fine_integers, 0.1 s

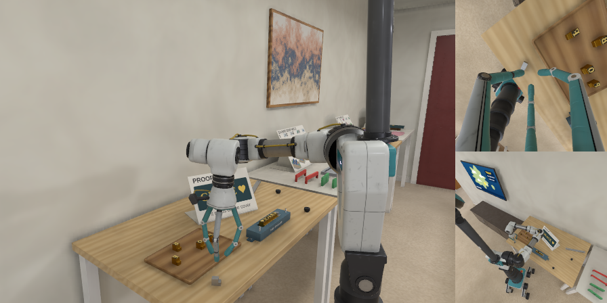R 386 36 83, 5 3 -100, 11 -99 -2, 35, tips 0 -24 199, 21 12 199, -20 12 200. Base. Camera 160 769 544, 26 -94 -21, -96 -26 0
38589,3559,8273,-31073,-1760,-880,3458,0,-2377,19924,2065,1174,19935,-2042,1171,19968,0,0,0

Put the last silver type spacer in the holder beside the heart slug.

39058,6122,5076,-31314,-2405,-3,3440,0,-2382,19921,2067,1110,19952,-2062,1192,19975,-14,-5,0
